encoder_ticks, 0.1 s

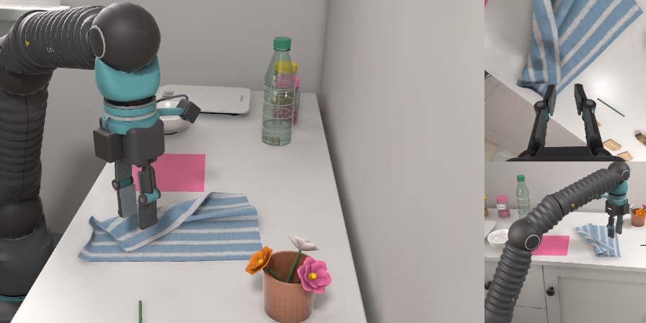R joints 47 21 57 0 102 -98, 437 -405 70, 1 0 -100, 77 -64 0, 30. Torso joints 150. Camera 595 -1049 460, -3 90 -43, 100 5 3
2586,2286,2698,2054,3208,937,30,150

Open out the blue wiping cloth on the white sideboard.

2582,2277,2719,2049,3195,947,30,149
